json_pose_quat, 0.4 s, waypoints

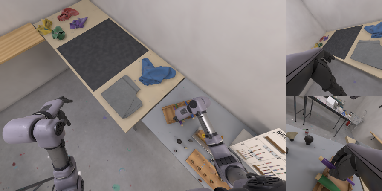R 313 -304 847, -4 -7 -100, -11 99 -7, 11, tips 15 35 124, 22 62 125, 5 60 125, -11 38 58, -28 40 51. L 440 311 1122, 0 0 -100, -100 0 0, 96, tips 15 12 123, 26 -105 124, 5 -106 125, -16 -106 122, -40 -102 103. Base. Head -14 68. Camera 216 -13 1685, 37 -9 -93, -23 -97 0
{"right": {"position": [0.313, -0.304, 0.847], "rotation": [0.020, 0.052, -0.998, 0.036], "gripper": 0.011, "thumb": [0.015, 0.035, 0.124], "index": [0.022, 0.062, 0.125], "middle": [0.005, 0.060, 0.125], "ring": [-0.011, 0.038, 0.058], "little": [-0.028, 0.040, 0.051]}, "left": {"position": [0.440, 0.311, 1.122], "rotation": [0.000, -0.707, 0.707, 0.000], "gripper": 0.096, "thumb": [0.015, 0.012, 0.123], "index": [0.026, -0.105, 0.124], "middle": [0.005, -0.106, 0.125], "ring": [-0.016, -0.106, 0.122], "little": [-0.040, -0.102, 0.103]}, "base": [0.000, 0.000, 0.000], "head": [-0.236, 1.182]}

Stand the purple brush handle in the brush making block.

{"right": {"position": [0.178, -0.363, 0.872], "rotation": [0.098, 0.157, -0.974, 0.133], "gripper": 0.000, "thumb": [0.017, 0.053, 0.118], "index": [0.021, 0.053, 0.122], "middle": [0.005, 0.052, 0.121], "ring": [-0.012, 0.038, 0.058], "little": [-0.027, 0.040, 0.052]}}
